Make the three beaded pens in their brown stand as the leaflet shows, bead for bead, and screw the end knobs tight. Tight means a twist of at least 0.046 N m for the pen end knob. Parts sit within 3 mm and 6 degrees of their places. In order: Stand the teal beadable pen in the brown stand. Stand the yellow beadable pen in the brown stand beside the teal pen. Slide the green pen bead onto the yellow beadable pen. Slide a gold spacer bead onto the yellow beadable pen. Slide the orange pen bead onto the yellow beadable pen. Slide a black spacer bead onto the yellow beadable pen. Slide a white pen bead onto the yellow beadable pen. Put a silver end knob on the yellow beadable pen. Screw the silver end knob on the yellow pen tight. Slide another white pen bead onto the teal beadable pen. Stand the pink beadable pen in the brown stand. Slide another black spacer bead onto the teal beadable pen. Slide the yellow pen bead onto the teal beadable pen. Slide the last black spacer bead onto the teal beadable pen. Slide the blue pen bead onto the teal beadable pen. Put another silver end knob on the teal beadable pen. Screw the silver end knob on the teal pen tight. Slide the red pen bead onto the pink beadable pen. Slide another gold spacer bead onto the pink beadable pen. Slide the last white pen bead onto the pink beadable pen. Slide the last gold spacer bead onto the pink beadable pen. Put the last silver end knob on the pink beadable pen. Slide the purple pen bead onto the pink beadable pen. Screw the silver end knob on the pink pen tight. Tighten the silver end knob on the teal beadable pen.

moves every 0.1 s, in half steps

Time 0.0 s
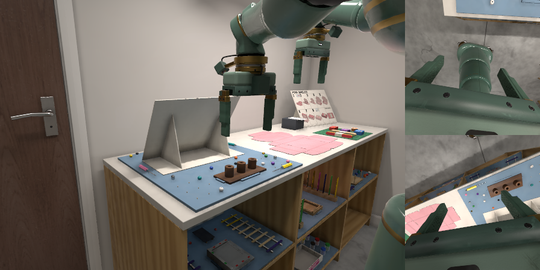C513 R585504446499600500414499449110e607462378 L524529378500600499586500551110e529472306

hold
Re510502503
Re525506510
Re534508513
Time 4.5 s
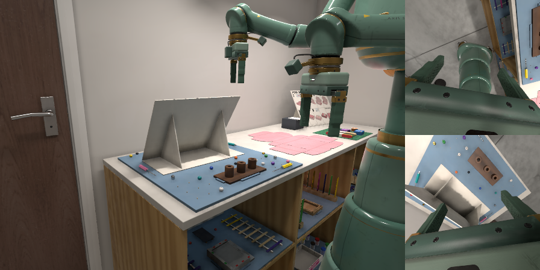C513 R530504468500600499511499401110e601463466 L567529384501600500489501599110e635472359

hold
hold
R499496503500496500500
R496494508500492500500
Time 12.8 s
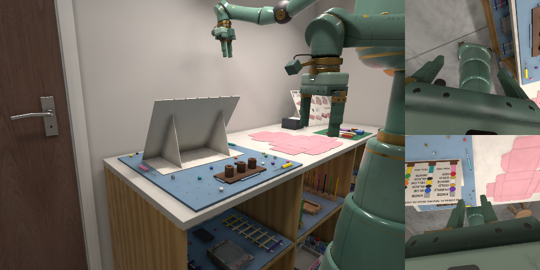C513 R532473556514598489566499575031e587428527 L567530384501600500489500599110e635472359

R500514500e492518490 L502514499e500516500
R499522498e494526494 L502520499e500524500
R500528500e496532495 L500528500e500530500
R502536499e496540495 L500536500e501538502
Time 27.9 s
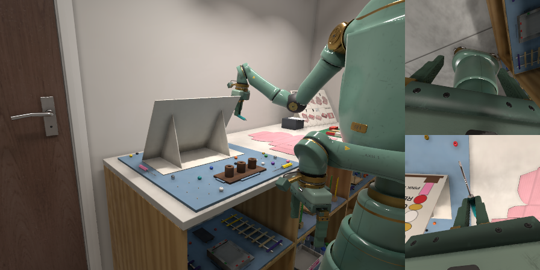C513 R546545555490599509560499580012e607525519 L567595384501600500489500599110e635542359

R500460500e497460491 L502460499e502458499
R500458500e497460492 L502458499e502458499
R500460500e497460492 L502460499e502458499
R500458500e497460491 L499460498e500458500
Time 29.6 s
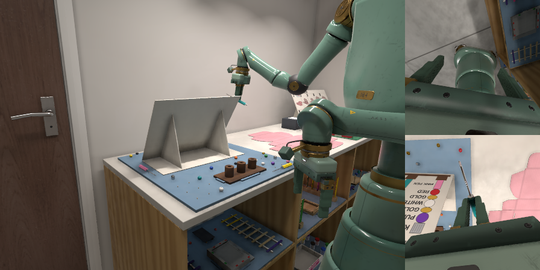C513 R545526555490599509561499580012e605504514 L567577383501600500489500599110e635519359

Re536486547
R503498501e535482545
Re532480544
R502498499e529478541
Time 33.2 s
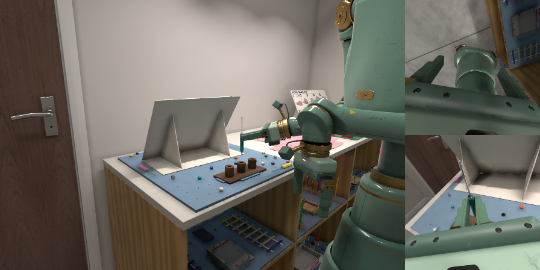C513 R534551453411528535536498593012e643520471 L567577383501600500489501599110e635519359

R500518494
R502514499
hold
hold
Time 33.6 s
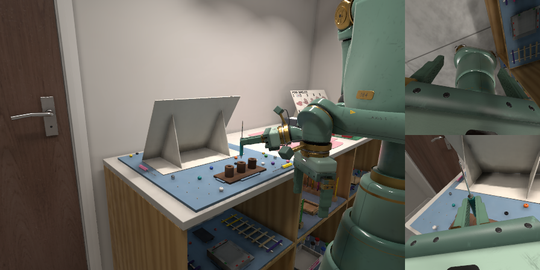C513 R534554452409526533534498594012e641520472 L567577384501600500489500599110e635519359

R500500500
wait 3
R502502499
R502508499
R502510499
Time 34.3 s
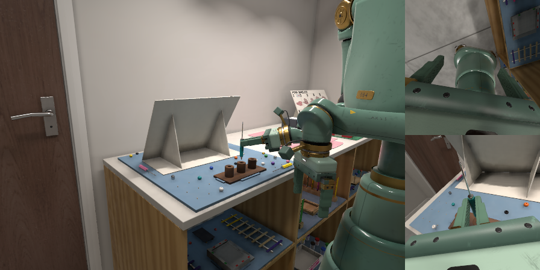C513 R534555452410526534534498594012e641520472 L567577384501600500489501599110e635519359

R502510499
R502512499
R502512499
R502510499
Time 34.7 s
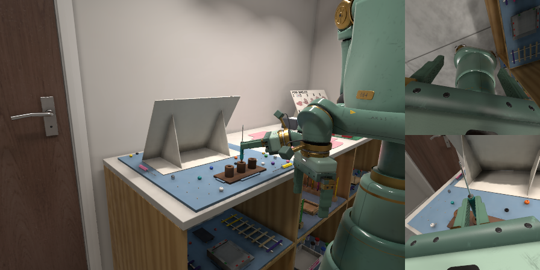C513 R534558452410526534534498594012e640520472 L567577384501600500489501599110e635519359

R502510499
R500510500
R500510500
R500510500
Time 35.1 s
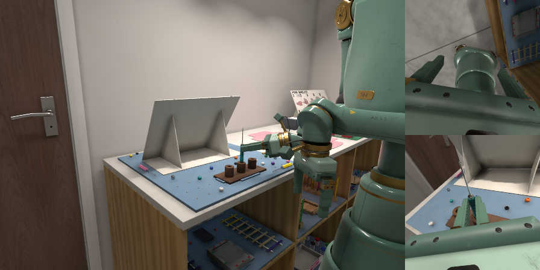C513 R534560452410526534534498594012e639520472 L567577384501600500489501599110e635519359

R500512500
R500512500
R500512500
R500510500
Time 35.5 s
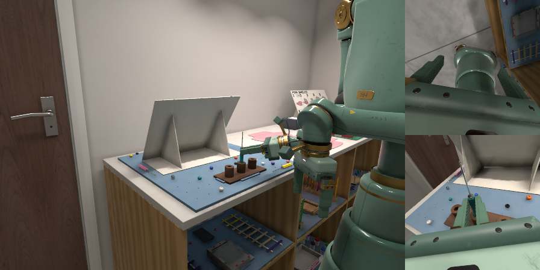C513 R534563452410526534534498594012e638520472 L567577384501600500489501599110e635519359

R500510500
R500510500
R501510502
R501510502
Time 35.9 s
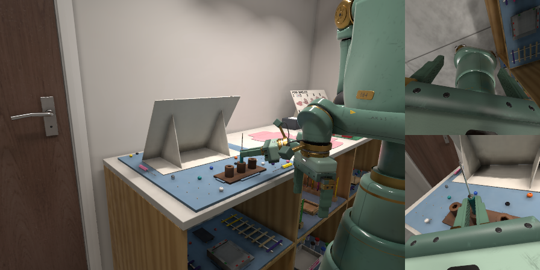C513 R534565452410526534534498594012e637520472 L567577384501600500489501599110e635519359

R500510500
R500510500
R502510499
R502506499
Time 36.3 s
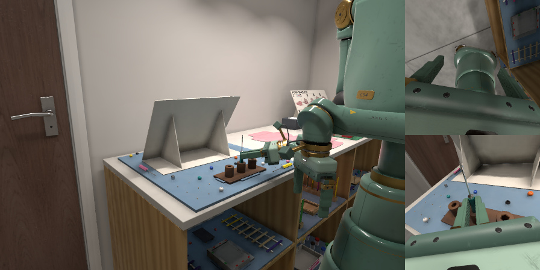C513 R534567452409526534534498594012e636520472 L567577384501600500489500599110e635519359

R500500500500500500500
R500500500
hold
hold
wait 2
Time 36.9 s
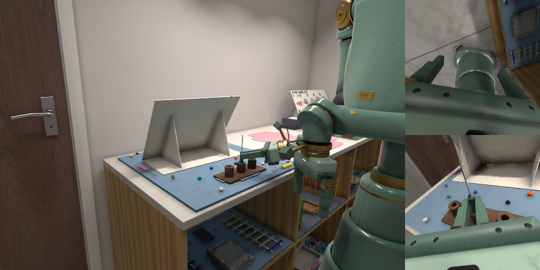C513 R534567452409526534534498594012e636520472 L567577384501600500489501599110e635519359

R502500499500500500515
R502500499500500500513
hold
hold
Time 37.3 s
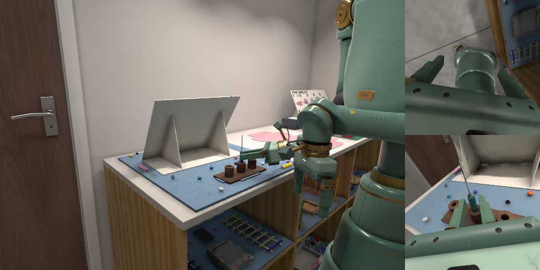C513 R534567452409526534534498594025e636520472 L567577384501600500489501599110e635519359

hold
hold
R506498498
R511496496
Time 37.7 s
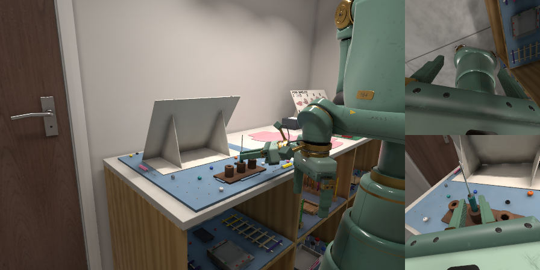C513 R534567452409526534534498594025e636520472 L567577384501600500489501599110e635519359

R518492491499498496500
R524492489499496492500
R527494493499494485500
R527494497497490480500
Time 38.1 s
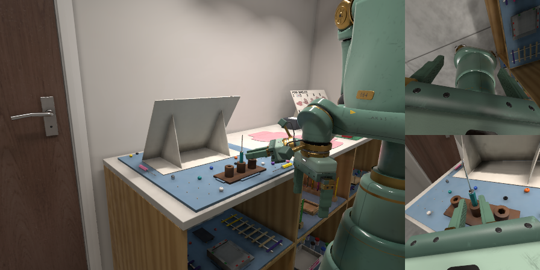C513 R539565450410532531532497595025e642520472 L567577383501600500489500599110e635519359

R526494501495486474500
R525496504494484472500
R525496504496482470500
R526496501496482470500
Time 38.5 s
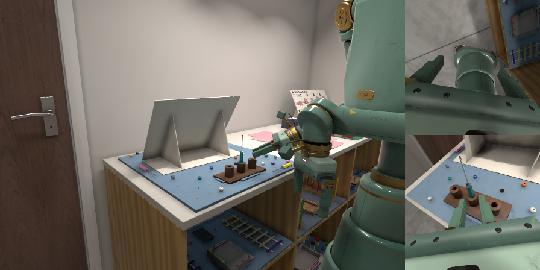C513 R545565451416551519519495598025e651519477 L567577384501600500489500599110e635519359

R527496503496482470500
R527496503493482469500
R529498503495482468500
R529500503498482469500
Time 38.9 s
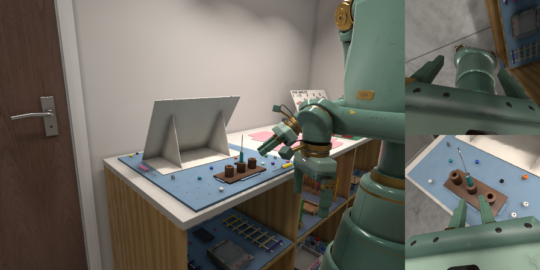C513 R551564451428569507505496600025e651518486 L567577384501600500489500599110e635519359

R527502505499482468500
R528504507501482468500
R529506509504482469500
R527510512506482470500
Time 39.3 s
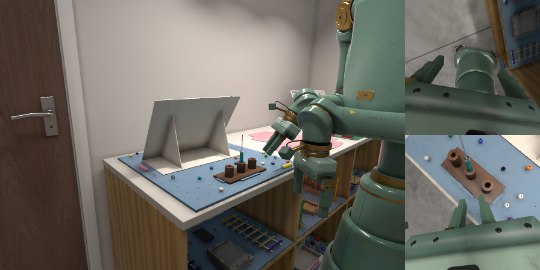C513 R557565452445584499490495599025e646517495 L567577384501600500489500599110e635519359

R526512514509480471500
R526514518511480471500
R526514518513482470500
R525512517513482470500
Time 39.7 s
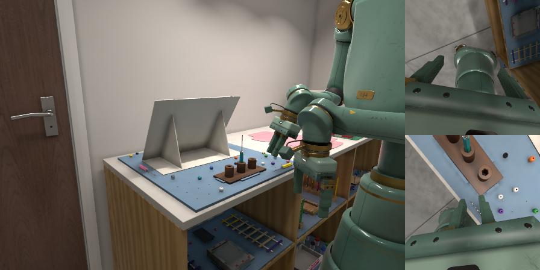C513 R563567456464593498474492596025e639516501 L567577384501600500489501599110e635519359

R525512517511482471500
R528512518511480471500e463494515
R528510518511480471500e470498504
R528510518511482471500e475500496
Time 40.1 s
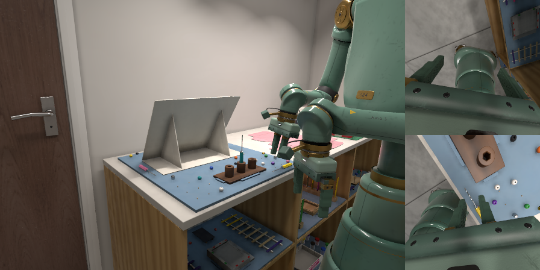C513 R568570459484599502458491590025e631515505 L567577384501600500489501599110e635519359

R528510518511482471500e475500496
R527510516511480471500e473498497
R529508515511480471500e473498495
R529508515512482473500e475500494
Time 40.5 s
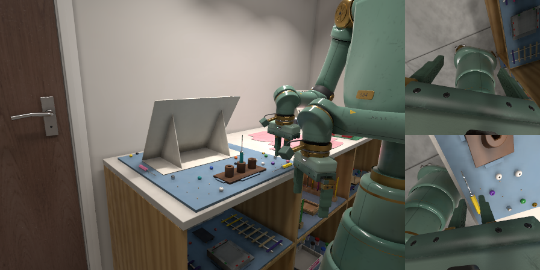C513 R574572463505599510444495583025e626515504 L567577384501600500489501599110e635519359

R522514515510484475500e482502491
R519518512507486478500e489504487
R513520506505492485500
R508522504504496492500e502506482
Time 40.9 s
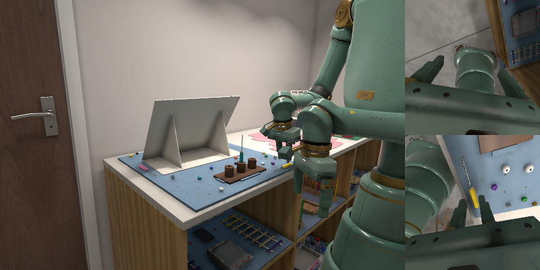C513 R578575465519597517436499577025e623516501 L567577384501600500489501599110e635519359

R503518501
R502512499500498500500e511506483
hold
R500500500500500500500
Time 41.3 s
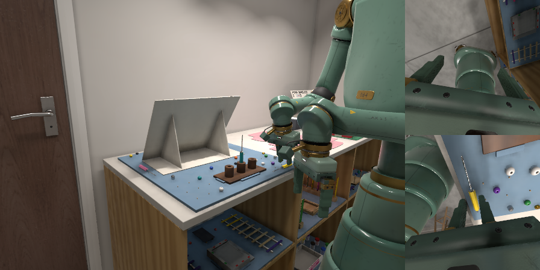C513 R579578465520596518434500576025e625517498 L567577384501600500489500599110e635519359

hold
hold
R500500500
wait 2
R500500500
R500504500
R501508502e511504488
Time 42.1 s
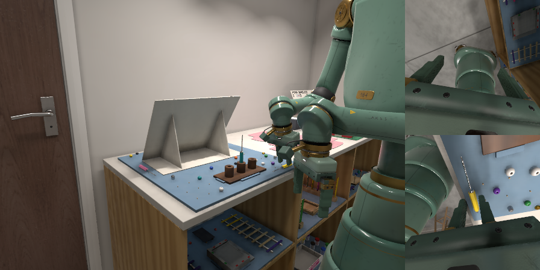C513 R579579465520596517435500576025e625517498 L567577384501600500489501599110e635519359

R501510502
R501512502e513506483
R501512502
R500512500
